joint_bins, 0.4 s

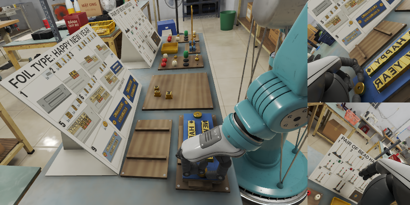R joints 41 8 -35 118 8 -114 38, 464 -89 320, 0 0 -100, 100 0 0, 96, tips 15 -12 123, 21 106 124, 4 106 125. L joints -17 83 -54 86 -64 -22 164, 215 572 14, 0 0 -100, -96 -27 0, 5, tips 6 -32 107, 30 -61 108, 6 -44 71. Torso joints 426. Base. Camera 170 822 379, 38 -73 -56, -92 -38 -13

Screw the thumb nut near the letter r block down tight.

128 128 128 128 128 128 128 255 128 128 128 128 128 128 128 128 128 128 128 128 128 128 128 128 40 139 131 128 117 123 128 128 128 128 128 128 128 128
